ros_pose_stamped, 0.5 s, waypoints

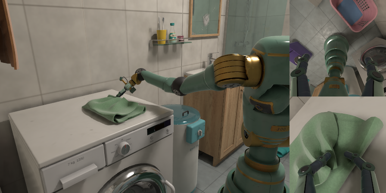R -272 -619 889, 29 -73 -62, -92 -5 -38, 20, tips 0 -16 96, 0 15 97. L 358 -4 1022, 0 0 -100, 0 -100 0, 83, tips 0 50 96, 0 -49 97. Camera 711 -394 1204, -95 -8 -30, -7 100 -3
right_pose: {position: {x: -0.2721, y: -0.6191, z: 0.8894}, orientation: {x: 0.598, y: -0.673, z: 0.410, w: 0.145}}
right_gripper: {position: 0.0201}
right_thumb: {thumb_x: 0.0000, thumb_y: -0.0160, thumb_z: 0.0963}
right_index: {index_x: 0.0000, index_y: 0.0150, index_z: 0.0969}
left_pose: {position: {x: 0.3575, y: -0.0036, z: 1.0216}, orientation: {x: -1.000, y: 0.000, z: 0.001, w: 0.001}}
left_gripper: {position: 0.0832}
left_thumb: {thumb_x: 0.0000, thumb_y: 0.0497, thumb_z: 0.0964}
left_index: {index_x: 0.0000, index_y: -0.0493, index_z: 0.0967}

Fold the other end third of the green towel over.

right_pose: {position: {x: -0.2700, y: -0.6190, z: 0.8874}, orientation: {x: 0.583, y: -0.679, z: 0.428, w: 0.127}}
right_gripper: {position: 0.0244}
right_thumb: {thumb_x: 0.0000, thumb_y: -0.0167, thumb_z: 0.0962}
right_index: {index_x: 0.0000, index_y: 0.0177, index_z: 0.0970}
left_pose: {position: {x: 0.3575, y: -0.0034, z: 1.0221}, orientation: {x: -1.000, y: 0.000, z: 0.001, w: 0.001}}
